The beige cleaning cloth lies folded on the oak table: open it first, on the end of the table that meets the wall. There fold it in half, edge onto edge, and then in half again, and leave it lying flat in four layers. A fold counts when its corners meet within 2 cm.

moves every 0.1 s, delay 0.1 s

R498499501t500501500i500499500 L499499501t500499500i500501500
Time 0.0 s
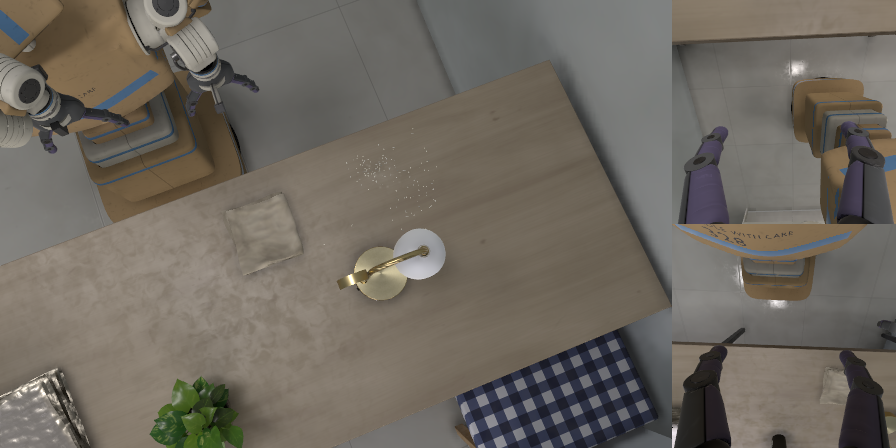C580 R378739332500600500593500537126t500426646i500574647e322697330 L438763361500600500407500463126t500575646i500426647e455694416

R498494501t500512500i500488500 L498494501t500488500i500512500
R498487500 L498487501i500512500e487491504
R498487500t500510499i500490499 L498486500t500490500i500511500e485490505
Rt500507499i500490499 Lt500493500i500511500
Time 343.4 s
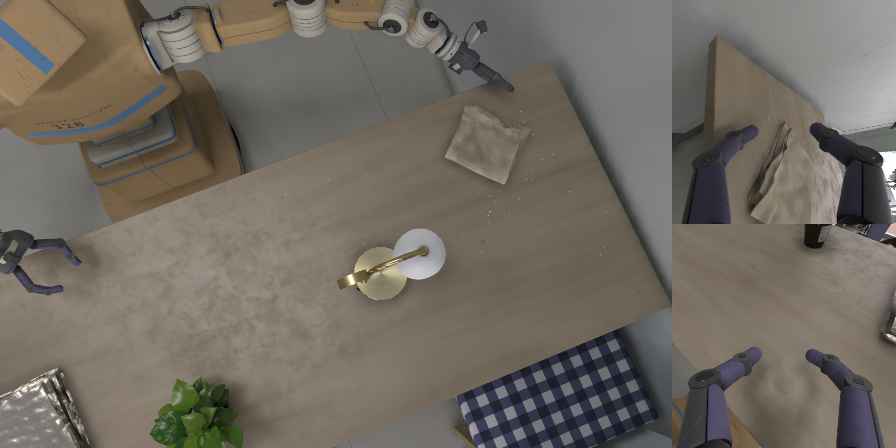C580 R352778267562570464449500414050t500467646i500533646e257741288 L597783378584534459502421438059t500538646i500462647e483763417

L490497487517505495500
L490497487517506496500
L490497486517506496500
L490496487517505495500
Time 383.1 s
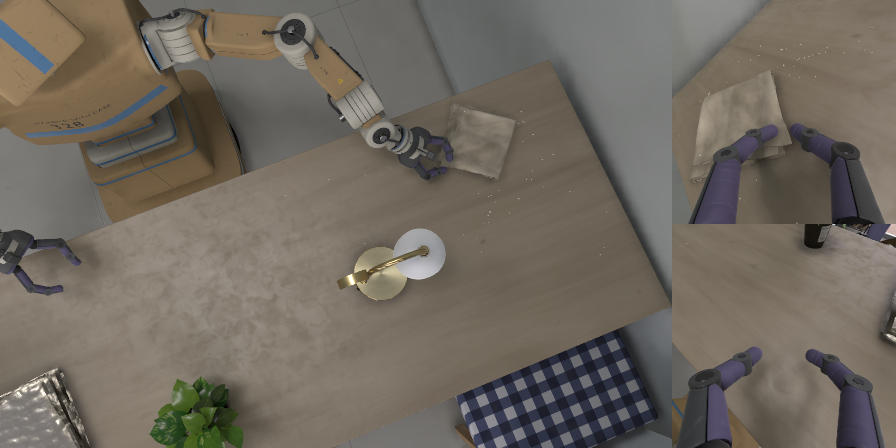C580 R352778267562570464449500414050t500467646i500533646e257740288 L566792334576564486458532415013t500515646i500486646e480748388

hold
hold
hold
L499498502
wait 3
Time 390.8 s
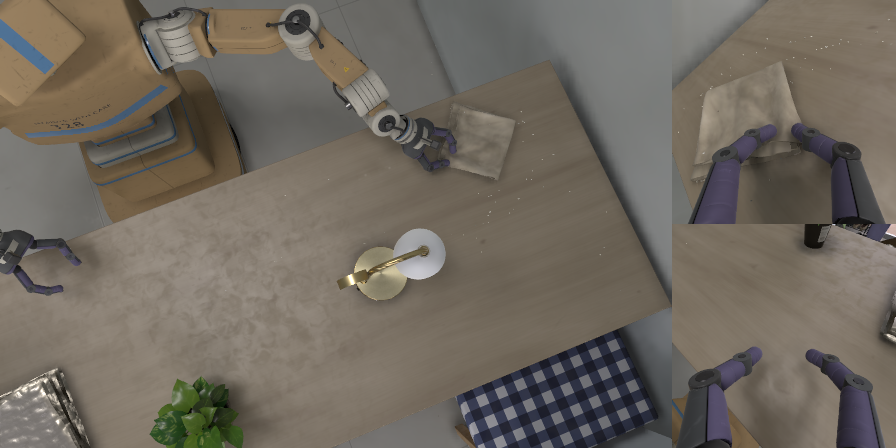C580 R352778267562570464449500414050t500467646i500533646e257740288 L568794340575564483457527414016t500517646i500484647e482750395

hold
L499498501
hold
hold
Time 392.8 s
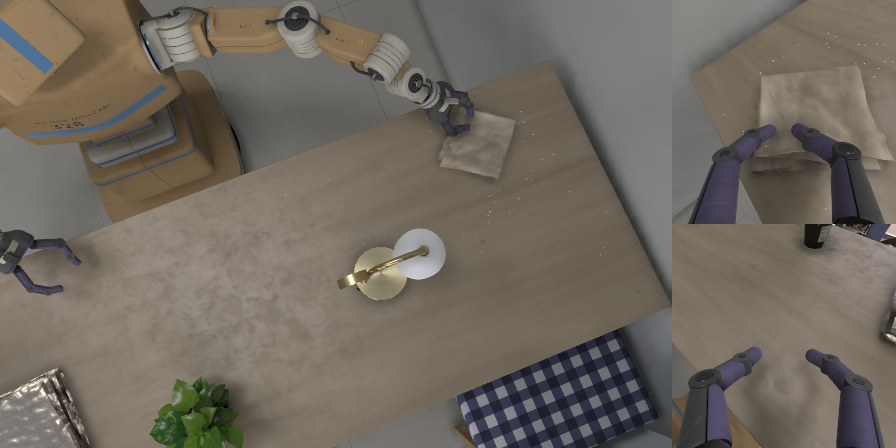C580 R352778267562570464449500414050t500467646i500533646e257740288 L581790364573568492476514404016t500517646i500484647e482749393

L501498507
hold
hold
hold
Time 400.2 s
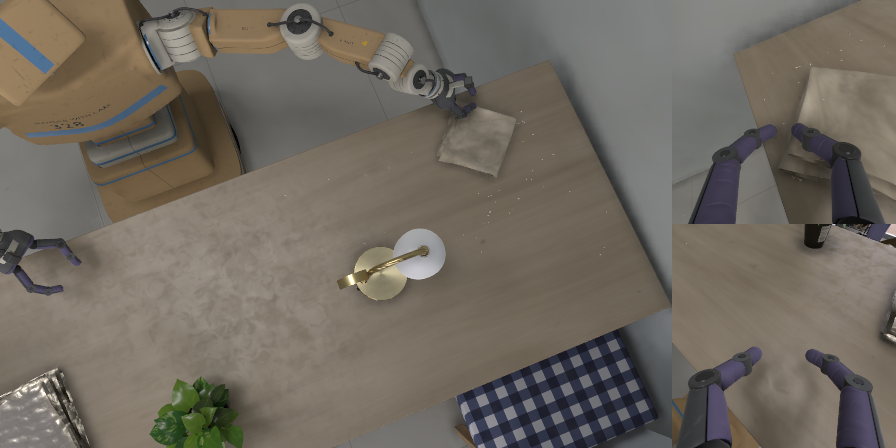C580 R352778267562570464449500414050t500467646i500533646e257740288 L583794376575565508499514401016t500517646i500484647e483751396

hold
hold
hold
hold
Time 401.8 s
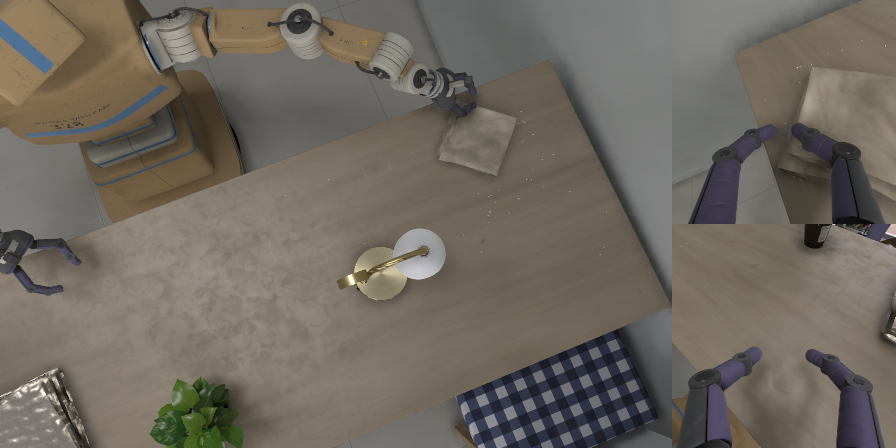C580 R352778267562570464449500414050t500467646i500533646e257740288 L583794376575565508499514401016t500517646i500484647e483751396

hold
hold
hold
hold
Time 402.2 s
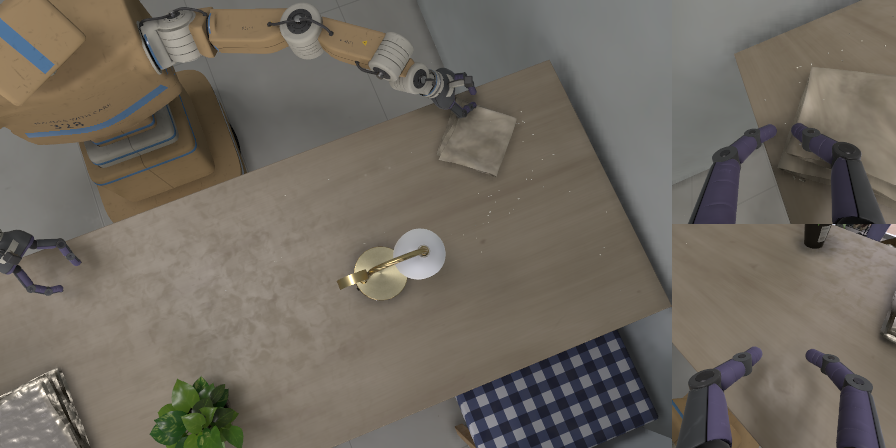C580 R352778267562570464449500414050t500467646i500533646e257740288 L583794376575565508499514401016t500517646i500484647e483751396

hold
hold
hold
hold
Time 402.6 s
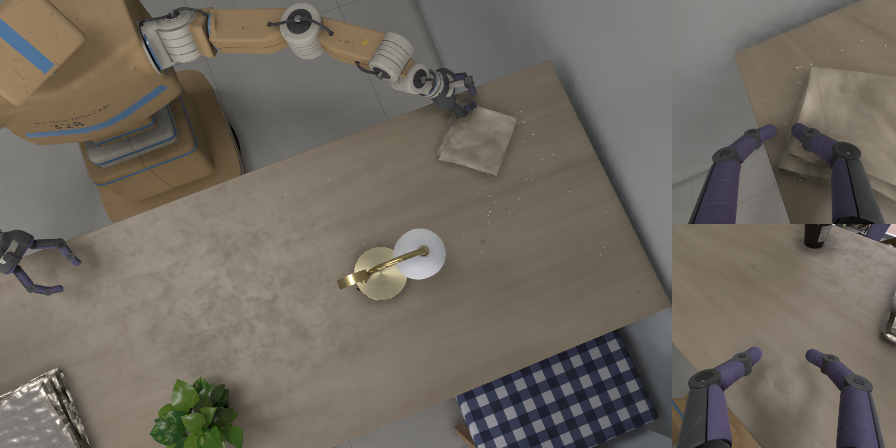C580 R352778267562570464449500414050t500467646i500533646e257740288 L583794376575565508499514401016t500517646i500484647e483751396

hold
hold
hold
hold
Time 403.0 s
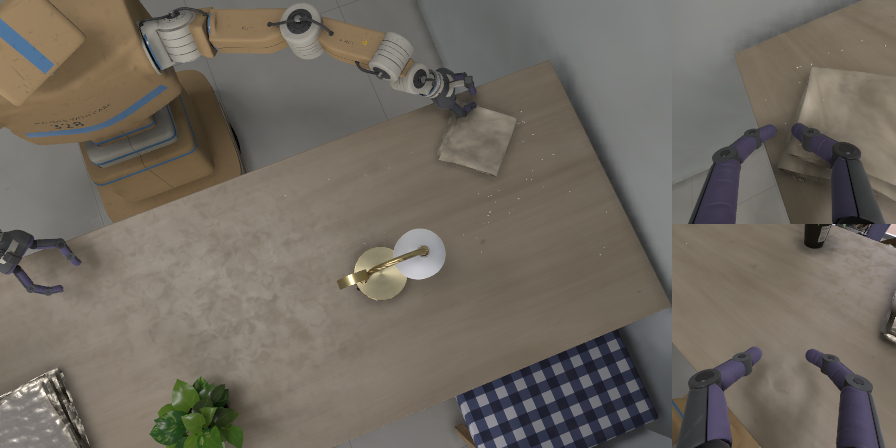C580 R352778267562570464449500414050t500467646i500533646e257740288 L583794376575565508499514401016t500517646i500484647e483751396

hold
hold
hold
hold
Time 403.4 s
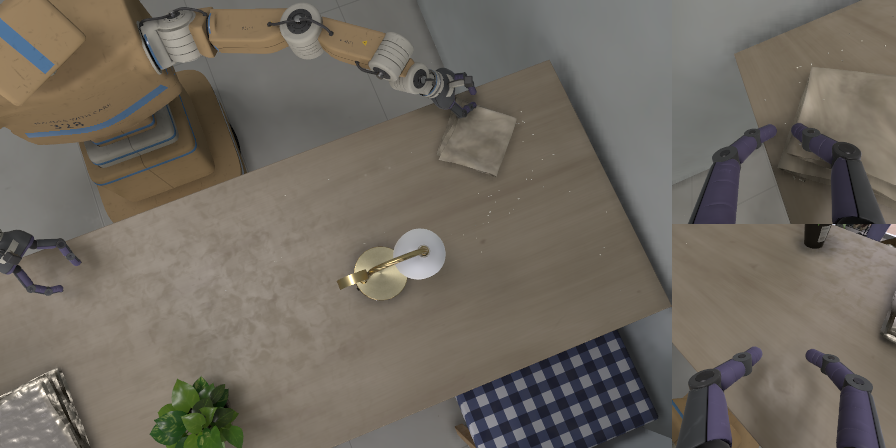C580 R352778267562570464449500414050t500467646i500533646e257740288 L583794376575565508499514401016t500517646i500484647e483751396

hold
L498494500501500499500
L498491498500500499500
L500492494495500498500
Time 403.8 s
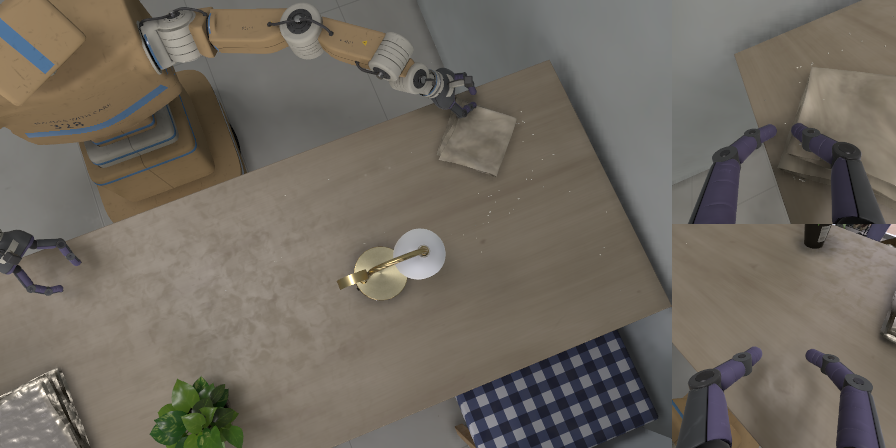C580 R352778267562570464449500414050t500467646i500533646e257740288 L583793376576565509499514401016t500517646i500484647e482751396

L503494489491501497500
L505496486488501496500
L505497485487500496500
L503498491491500498500
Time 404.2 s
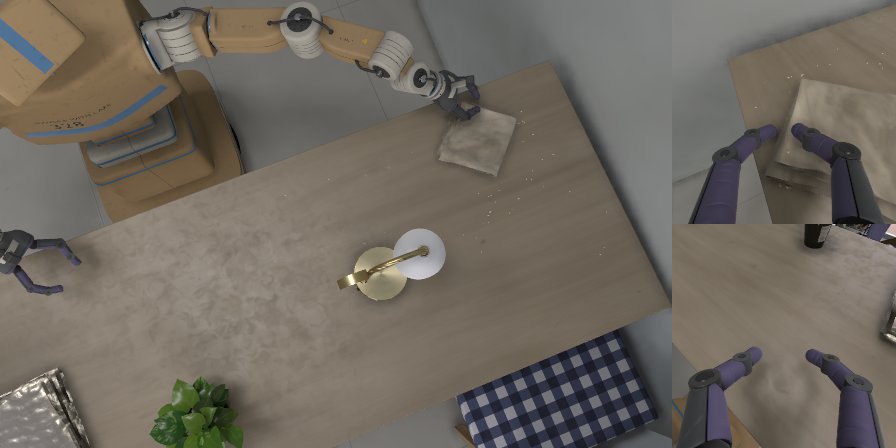C580 R352778267562570464449500414050t500467646i500533646e257740288 L585791371578562500499501400016t500517646i500484647e483752398

hold
hold
hold
hold
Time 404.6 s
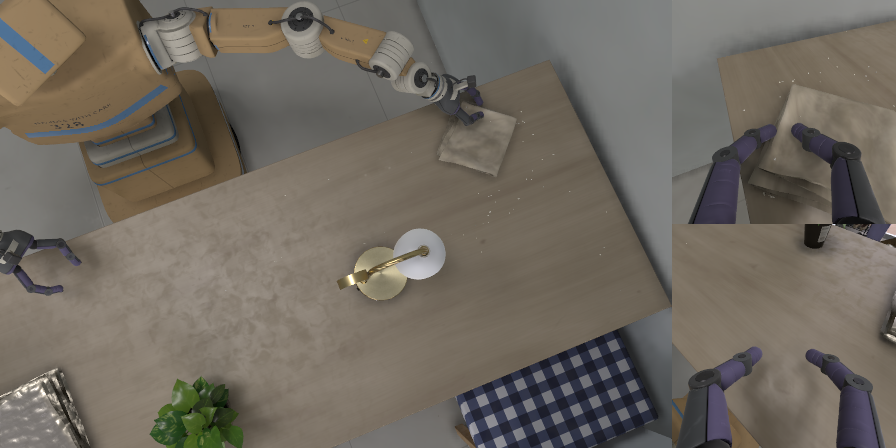C580 R352778267562570464449500414050t500467646i500533646e257740288 L586791369579561497499495400016t500517646i500484647e483752398

hold
hold
hold
Li500495499
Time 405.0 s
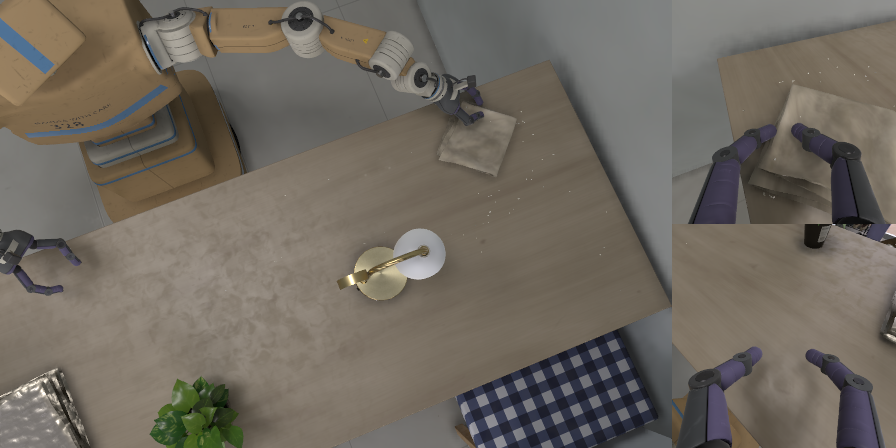C580 R352778267562570464449500414050t500467646i500533646e257740288 L586791369579561497499496400016t500517646i500484647e483752398

hold
Li500495500
Li500493500
Li500493501
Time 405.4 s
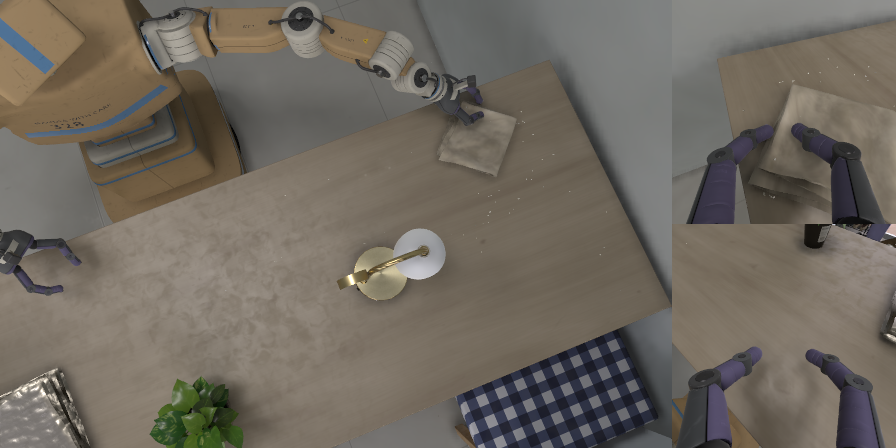C580 R352778267562570464449500414050t500467646i500533646e257740288 L586791369579561497499496400022t500517646i500478646e483752398

Li500493500
Li500494500
hold
hold
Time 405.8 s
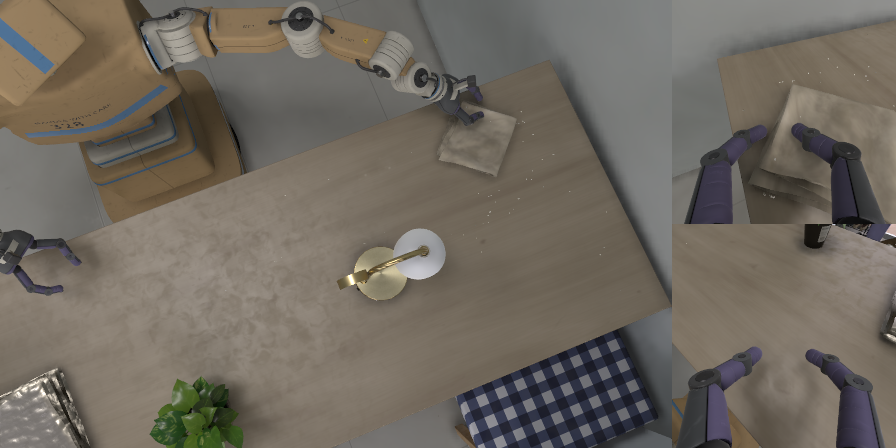C580 R352778267562570464449500414050t500467646i500533646e257740288 L586791369579561497499496400029t500517646i500471646e483752398

hold
hold
hold
hold
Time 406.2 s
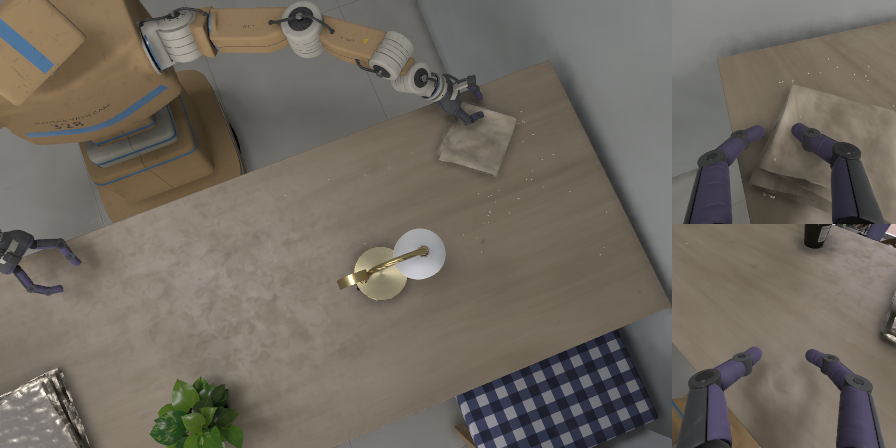C580 R352778267562570464449500414050t500467646i500533646e257740288 L586791369579561497499496400031t500517646i500469646e483752398

hold
hold
hold
hold
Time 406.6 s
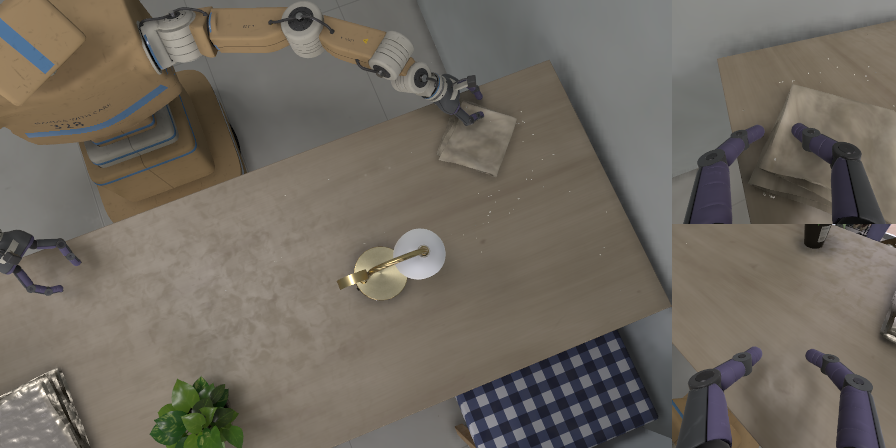C580 R352778267562570464449500414050t500467646i500533646e257740288 L586791369579561497499496400031t500517646i500469646e483752398

hold
hold
hold
hold
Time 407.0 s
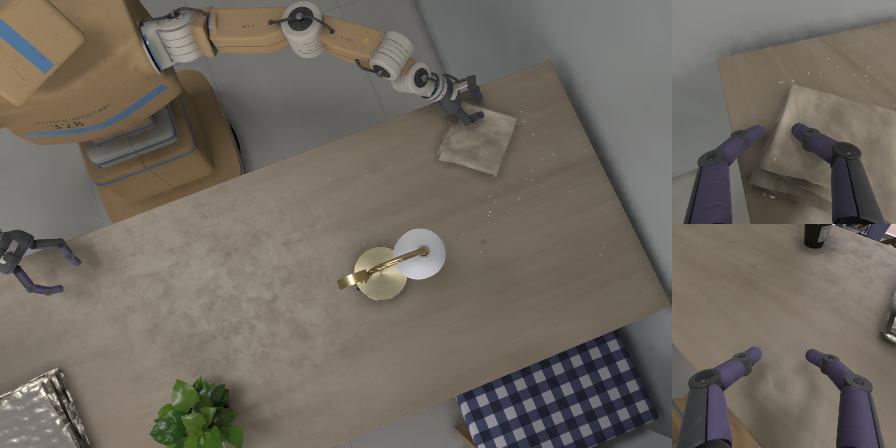C580 R352778267562570464449500414050t500467646i500533646e257740288 L586791369579561497499496400031t500517646i500469646e483752398

hold
hold
hold
hold
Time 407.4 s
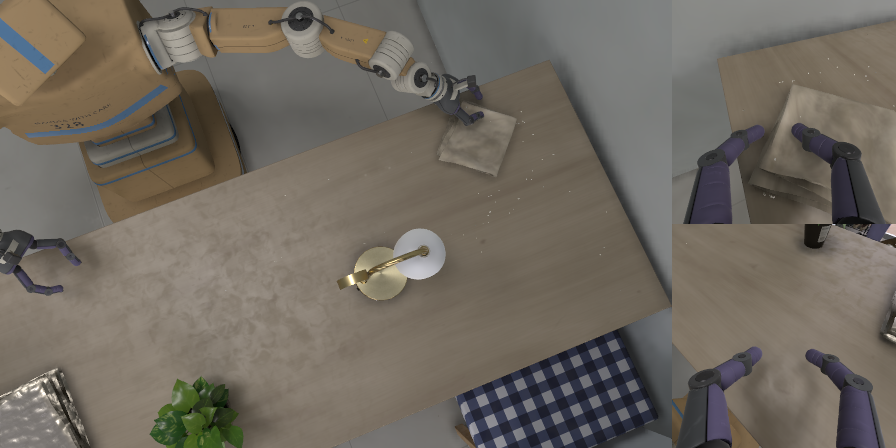C580 R352778267562570464449500414050t500467646i500533646e257740288 L586791369579561497499496400031t500517646i500469646e483752398

hold
hold
hold
hold
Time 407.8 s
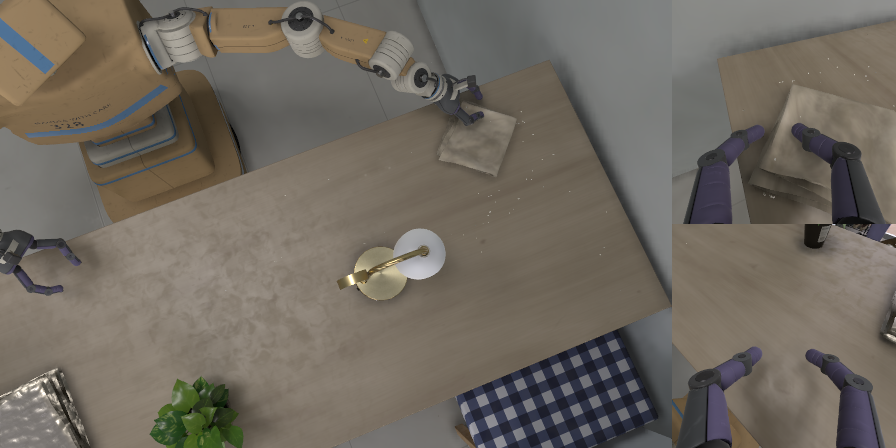C580 R352778267562570464449500414050t500467646i500533646e257740288 L586791369579561497499496400031t500517646i500469646e483752398

hold
hold
hold
hold
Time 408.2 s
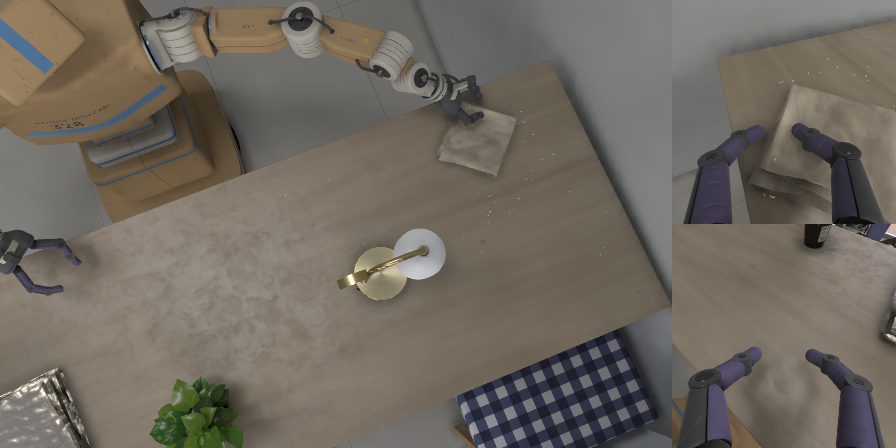C580 R352778267562570464449500414050t500467646i500533646e257740288 L586791369579561497499496400031t500517646i500469646e483752398

hold
hold
hold
hold
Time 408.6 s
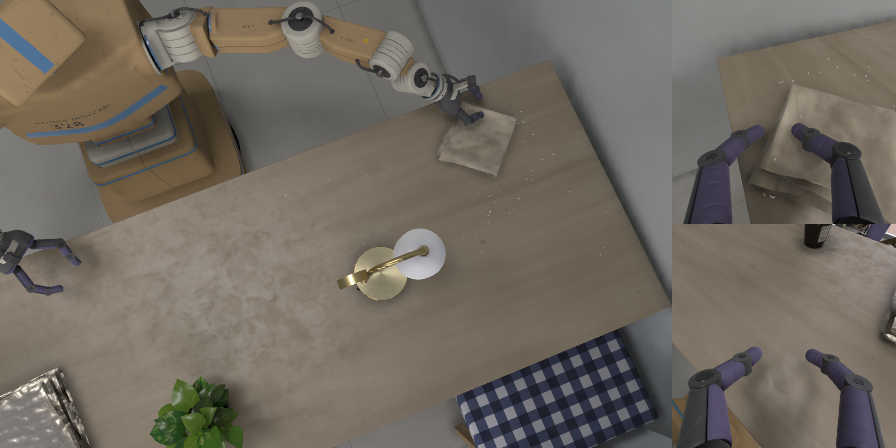C580 R352778267562570464449500414050t500467646i500533646e257740288 L586791369579561497499496400031t500517646i500469646e483752398

hold
hold
hold
hold
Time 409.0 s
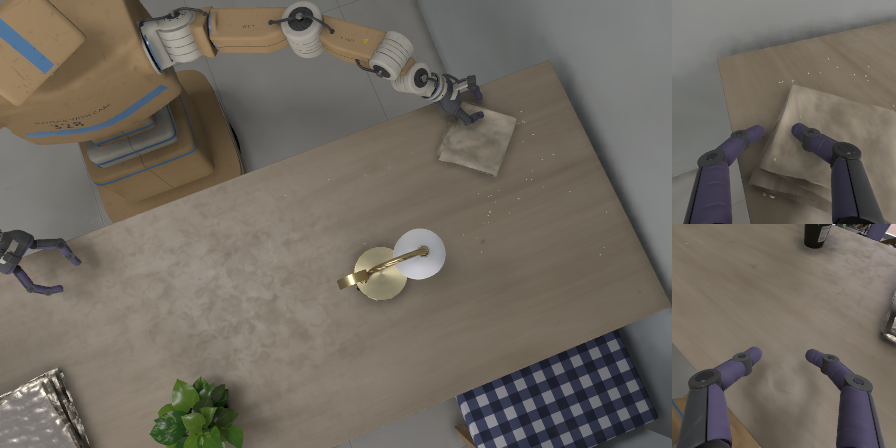C580 R352778267562570464449500414050t500467646i500533646e257740288 L586791369579561497499496400031t500517646i500469646e483752398

hold
L498500501498500500500
L497502501496500500500
L497502501495500500500
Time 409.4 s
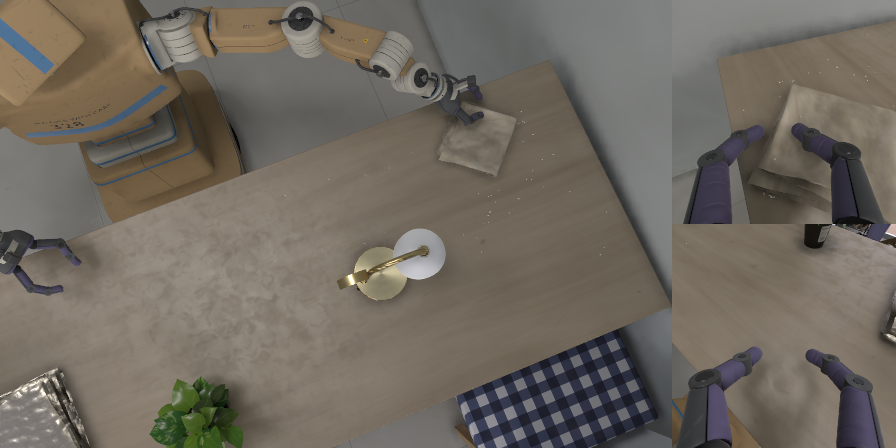C580 R352778267562570464449500414050t500467646i500533646e257740288 L586792369579561495499493400031t500517646i500469646e483753399

L498503502495500500500
L498503502495500500500
L498503502495500500500
L498502501495500500500
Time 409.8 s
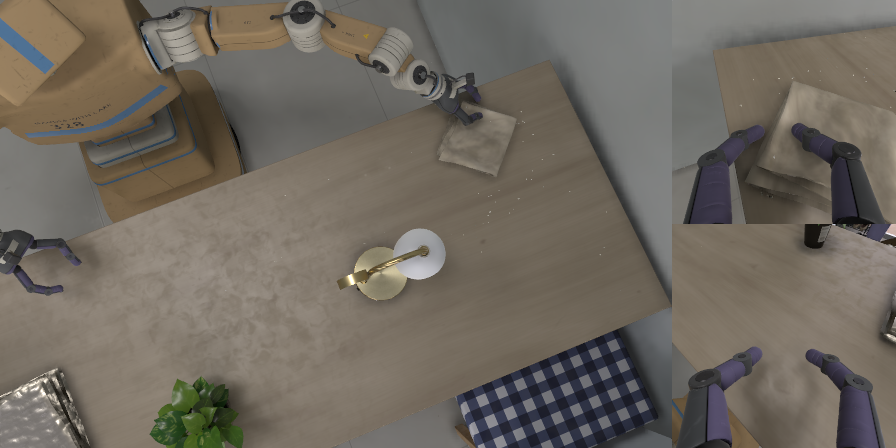C580 R352778267562570464449500414050t500467646i500533646e257740288 L586794369579561492500487401031t500517646i500469646e484755404

L497502500495501500500
hold
hold
hold
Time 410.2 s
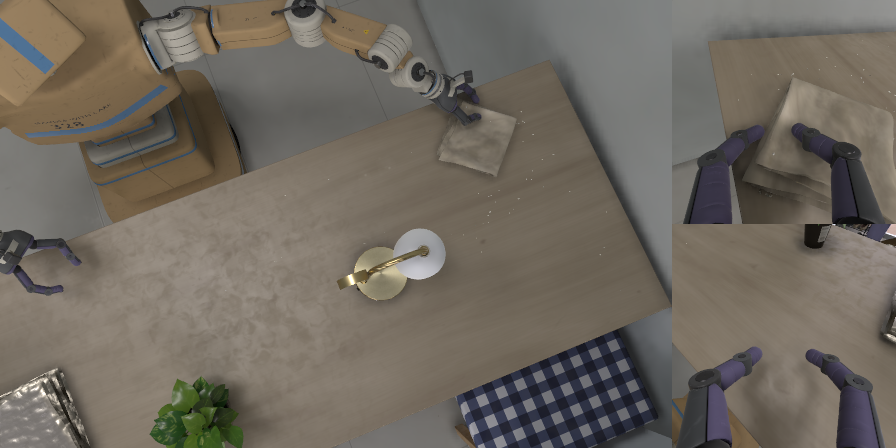C580 R352778267562570464449500414050t500467646i500533646e257740288 L586795369579560488499482402031t500517646i500469646e484756407

hold
hold
L499498502
hold
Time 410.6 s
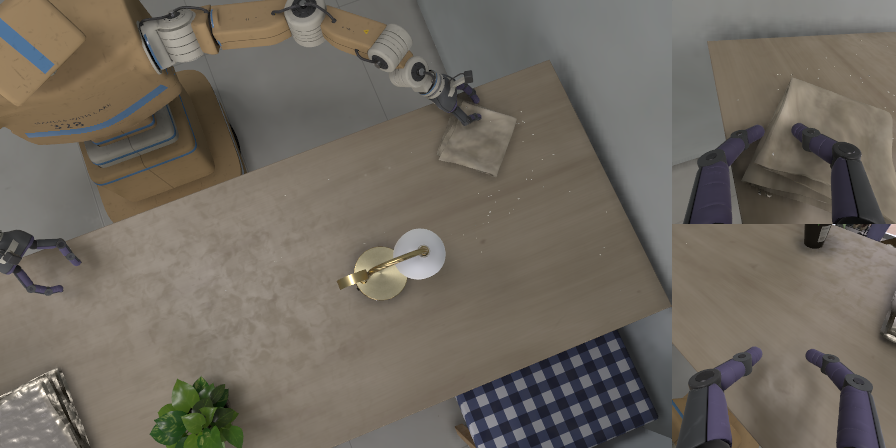C580 R352778267562570464449500414050t500467646i500533646e257740288 L586795369579560488499482402031t500517646i500469646e484756407

L499498501
hold
hold
hold
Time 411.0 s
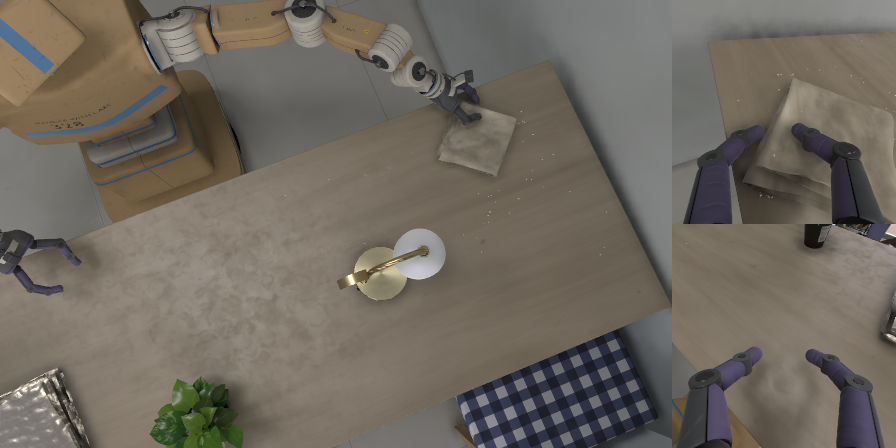C580 R352778267562570464449500414050t500467646i500533646e257740288 L586795369579560488499482402031t500517646i500469646e484756406

hold
hold
hold
Lt500497501i500505501
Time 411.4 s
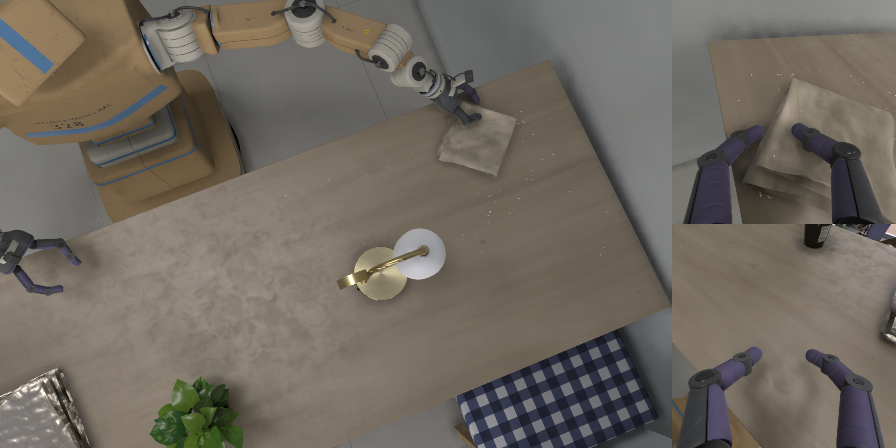C580 R352778267562570464449500414050t500467646i500533646e257740288 L586795369579560488499482402031t500517646i500469646e484756406

hold
Li500506500
Lt500496500i500506500
Lt500496499
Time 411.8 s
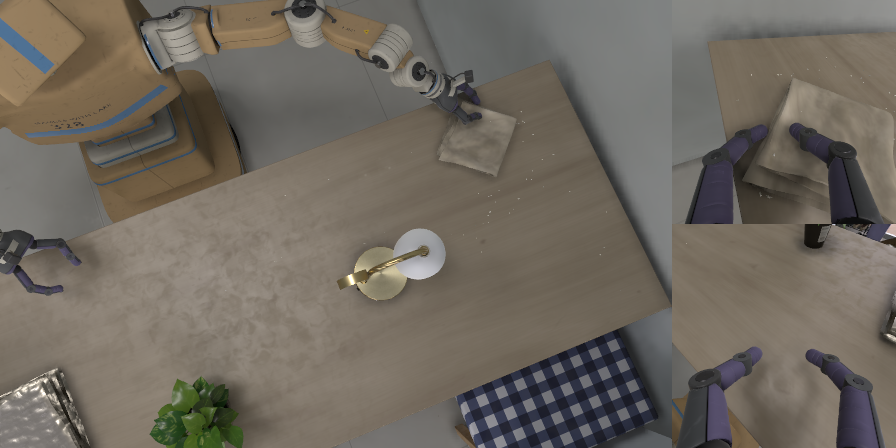C580 R352778267562570464449500414050t500467646i500533646e257740288 L586795369579560488499482402022t500514647i500475647e484756406

Lt500495499i500503500
hold
hold
hold
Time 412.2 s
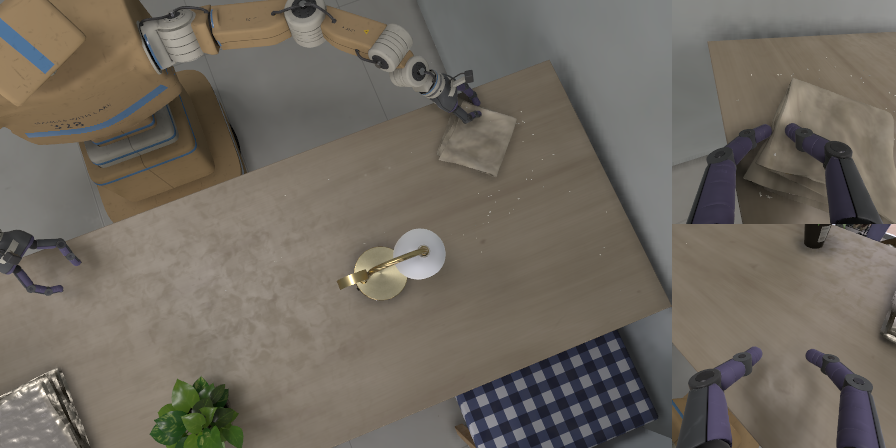C580 R352778267562570464449500414050t500467646i500533646e257740288 L586795369579560488499482402014t500508646i500478647e484756406

hold
hold
L499494501
L498490501
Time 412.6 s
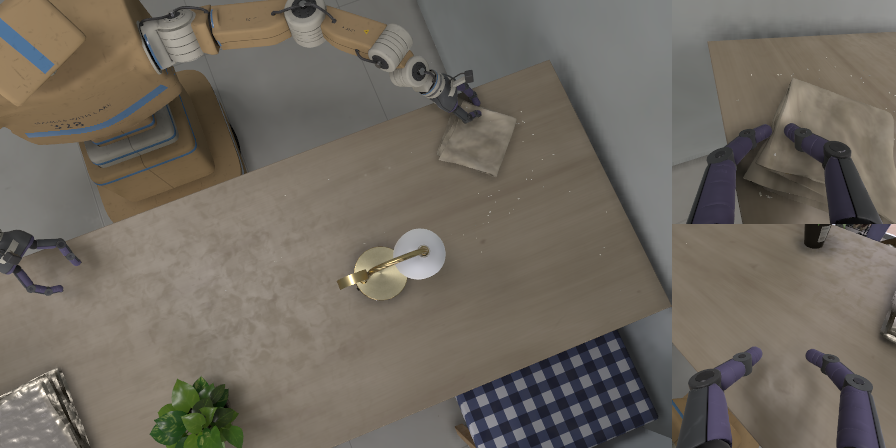C580 R352778267562570464449500414050t500467646i500533646e257740288 L586795369579560488499482402013t500508646i500478647e484756406

L498488500
L498488501501499500500
hold
L498496501
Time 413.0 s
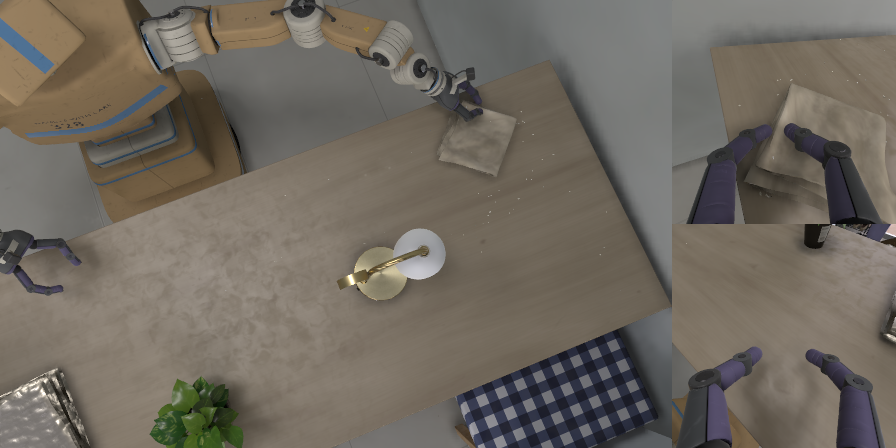C580 R352778267562570464449500414050t500467646i500533646e257740288 L586791369579561489499482402013t500508646i500478647e484754404

hold
hold
hold
hold
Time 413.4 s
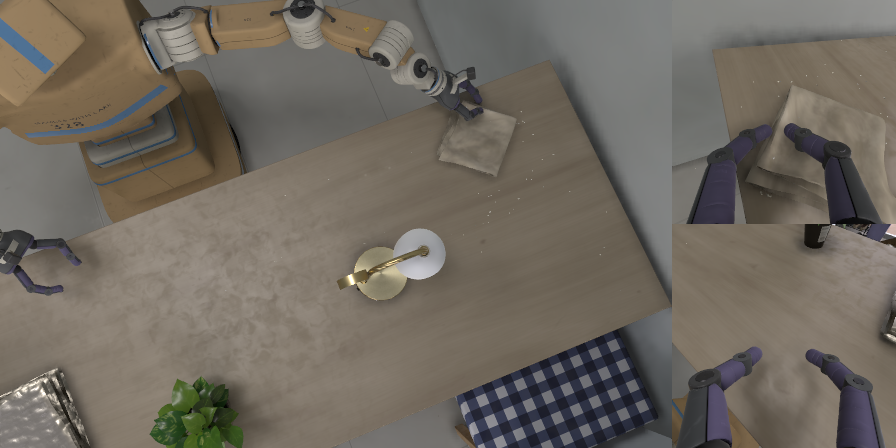C580 R352778267562570464449500414050t500467646i500533646e257740288 L586791370579561489500482402013t500508646i500478647e483754404

hold
hold
hold
hold
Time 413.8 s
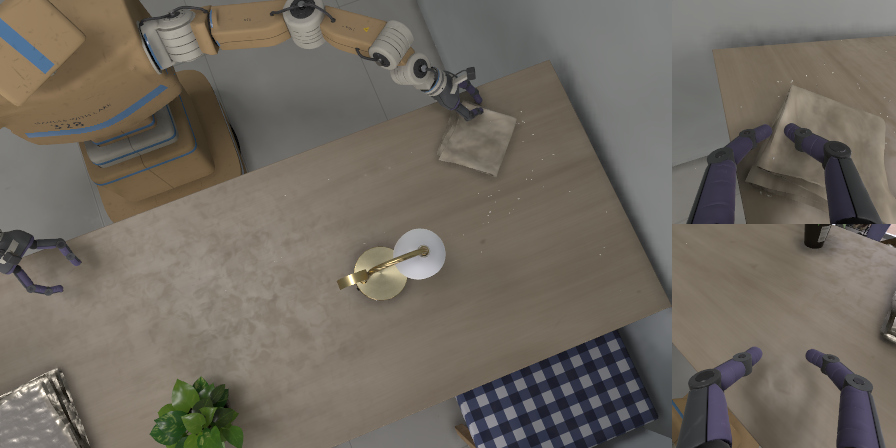C580 R352778267562570464449500414050t500467646i500533646e257740288 L586791369579561489500483402013t500508646i500478647e483754404

hold
L490496496503506499500t500519500i500495499
L482494491506512498500t500529500i500484499
L477492489507515498500t500526500i500484500
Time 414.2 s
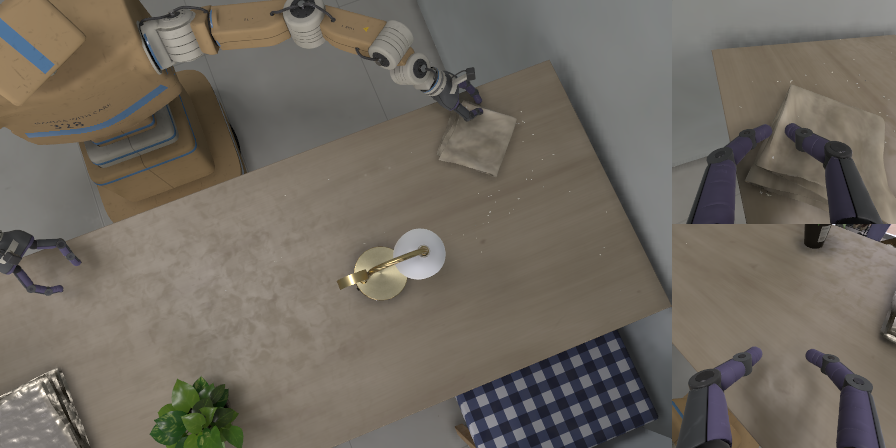C580 R352778267562570464449500414050t500467646i500533646e257740288 L584791368579560487494485401026t500519646i500476647e483755409

L477493489506515498500
L477495487505514498500
L477497485505514498500
L477499484504514498500
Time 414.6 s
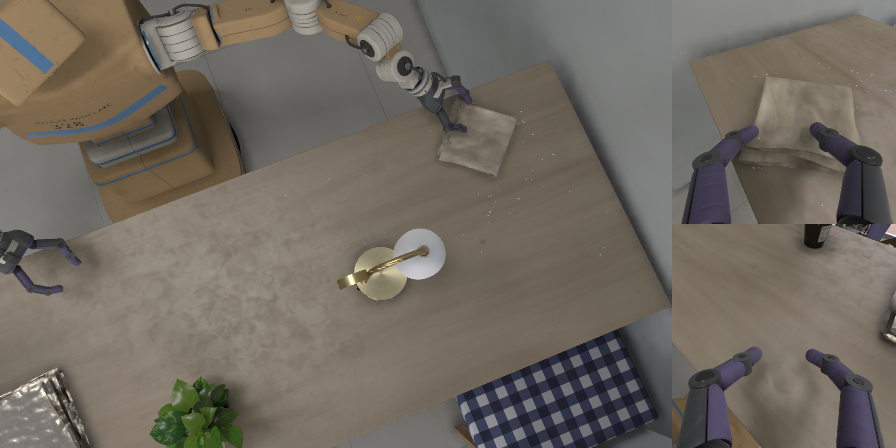C580 R352778267562570464449500414050t500467646i500533646e257740288 L575789362577559476474494404060t500539646i500462647e483759417

L477501484502513498500
L477502483502513499500
L479502484502513499500
L486501490
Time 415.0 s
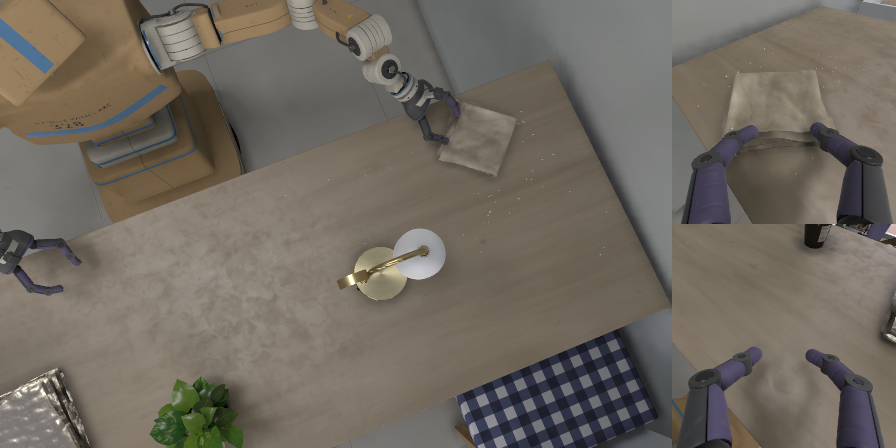C580 R352778267562570464449500414050t500467646i500533646e257740288 L566790355573559465457499410060t500539646i500462647e482763421

L494499497500503500500
hold
hold
hold
